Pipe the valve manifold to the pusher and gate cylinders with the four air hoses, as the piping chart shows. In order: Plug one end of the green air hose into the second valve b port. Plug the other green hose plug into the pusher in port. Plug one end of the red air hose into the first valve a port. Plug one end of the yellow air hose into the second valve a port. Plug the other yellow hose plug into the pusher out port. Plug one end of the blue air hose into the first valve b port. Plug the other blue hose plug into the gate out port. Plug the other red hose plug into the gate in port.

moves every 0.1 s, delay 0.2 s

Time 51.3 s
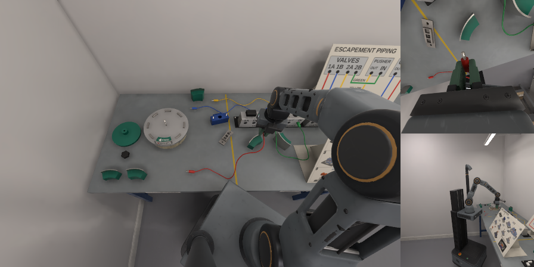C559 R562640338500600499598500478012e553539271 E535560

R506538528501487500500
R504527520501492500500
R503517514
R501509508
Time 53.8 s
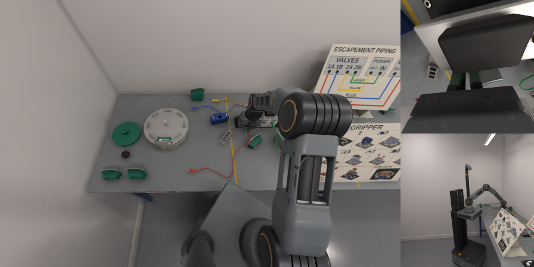C559 R556670361500600499600500501012e552562300 E535560

hold
R501501507
R500500510
R500500512
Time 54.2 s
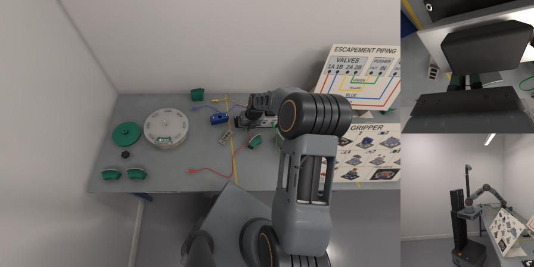C559 R556670361500600499600500501012e552562300 E535560

R500501514
hold
hold
R501500506
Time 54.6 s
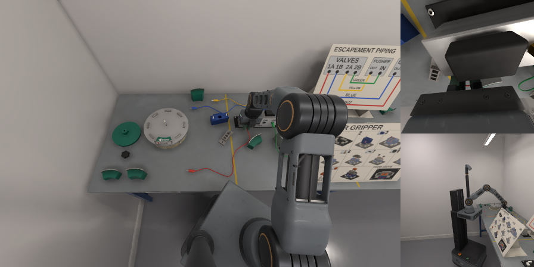C559 R556670363500600498600500501012e552564302 E535560

R501500502
R501500500
R500500498
hold
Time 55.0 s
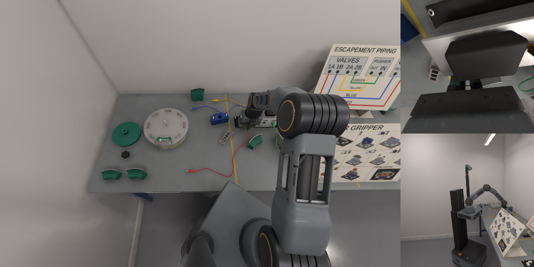C559 R556670362500600499600500501012e552563300 E535560

hold
R500500500
R500500502500500500512
hold
hold
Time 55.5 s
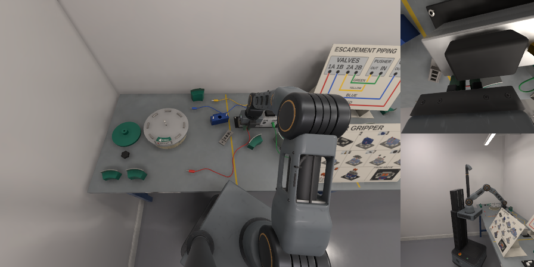C559 R556670362500600500600500501012e552563300 E535560

hold
hold
hold
R500499500500500500513
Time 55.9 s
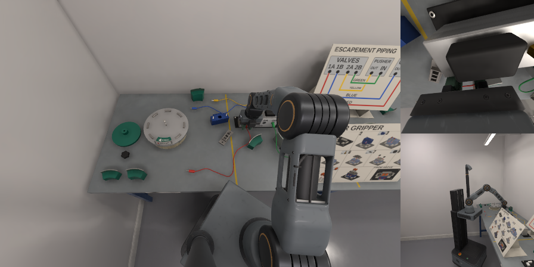C559 R556670363500600500600500501024e552563300 E535560

R500493499
R500486497500500500508
R500476497
R500469498
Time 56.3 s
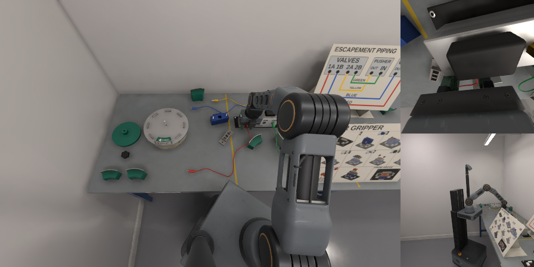C559 R556669362500600500600500501037e552562300 E535560

R500465499
R500468499
R500475500
R501483500
